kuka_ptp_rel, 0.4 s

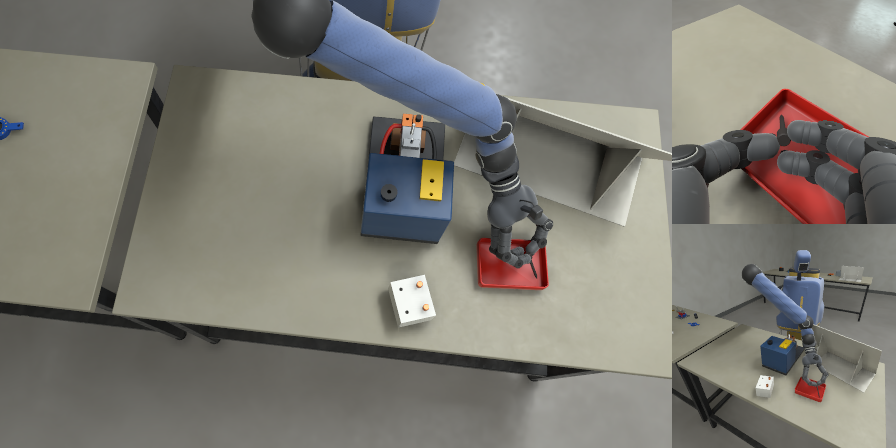R joints 120 -5 -123 101 -39 -23 -105, 822 317 42, 64 36 -68, 49 -87 0, 2, tips 0 -16 159, 15 12 161, -15 5 158. Torso joints 495. Base. Camera 1124 -106 1192, -32 0 -95, 3 100 -1

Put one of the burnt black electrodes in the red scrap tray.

PTP_REL {A1 -0.02, A2 0.03, A3 -0.01, A4 0.05, A5 0.01, A6 -0.04, A7 0.00}
GRIP(14.6)
SET_thumb({thumb_x 0.0, thumb_y -7.3, thumb_z 0.3})
SET_index({index_x 0.0, index_y 7.7, index_z 0.7})
SET_middle({middle_x 0.0, middle_y 9.8, middle_z 0.3})
